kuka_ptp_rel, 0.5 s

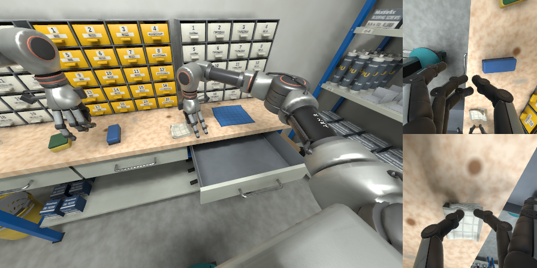R joints 95 29 -91 71 -88 91 29, 646 -164 903, 5 1 -100, -97 -23 -5, 17, tips 0 -20 145, 23 100 131, 0 14 146, -23 101 130. L joints 122 31 -121 72 -60 87 25, 621 224 1012, 0 1 -100, 99 -12 0, 7, tips 0 13 145, 23 -51 147, 0 -11 147, -23 2 139. Torso joints 567. Base. Camera 129 -29 1304, 70 -26 -66, -35 -94 0

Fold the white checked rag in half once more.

R: PTP_REL {A1 -2.05, A2 0.61, A3 -0.50, A4 1.12, A5 -0.82, A6 -1.79, A7 0.48}
R: GRIP(19.3)
R: SET_thumb({thumb_x 0.0, thumb_y 1.1, thumb_z -0.2})
R: SET_index({index_x 0.0, index_y -0.5, index_z 1.0})
R: SET_middle({middle_x 0.0, middle_y 2.1, middle_z 0.5})
R: SET_ring({ring_x 0.0, ring_y 1.2, ring_z 0.5})
L: PTP_REL {A1 0.03, A2 0.08, A3 0.00, A4 0.09, A5 -0.02, A6 -0.02, A7 0.01}
L: GRIP(6.6)
